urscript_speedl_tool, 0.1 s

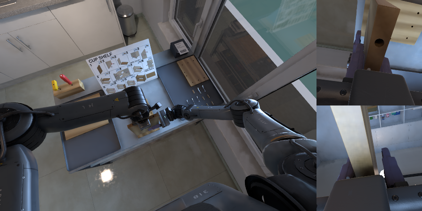R -60 797 155, -92 0 -40, 40 1 -92, 43. L -74 695 148, 0 100 0, -39 0 92, 20. Base. Camera 964, 0 94 33, 100 0 0

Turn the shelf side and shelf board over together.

speedl(in_tool([0.000, 0.000, 0.000, 0.00, 0.00, 0.00]), a=5) # right
rq_move(248) # right
speedl(in_tool([0.000, 0.000, 0.000, 0.00, 0.00, 0.00]), a=5) # left
rq_move(255) # left
set_base([0.000, 0.000, 0.00])
